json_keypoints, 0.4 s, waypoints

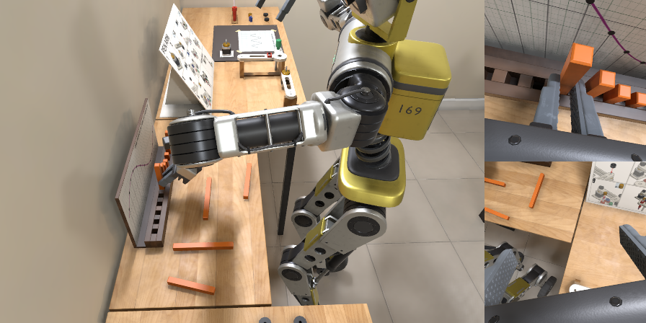R 335 -279 377, 41 41 -82, 71 -70 1, 110. L 503 206 64, 67 23 -71, 32 -95 0, 13. Base. Camera 101 781 769, 21 -69 -69, -96 -29 0
{"right": {"points": [286.0, -327.8, 475.3, 288.8, -233.4, 376.7, 381.1, -324.9, 377.4]}, "left": {"points": [423.0, 179.2, 149.5, 508.1, 190.8, 64.1, 497.6, 222.0, 64.2]}, "base": [0.0, 0.0, 0.000]}

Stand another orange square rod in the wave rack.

{"left": {"points": [422.9, 179.1, 149.8, 510.4, 183.7, 64.3, 495.1, 229.0, 64.5]}}
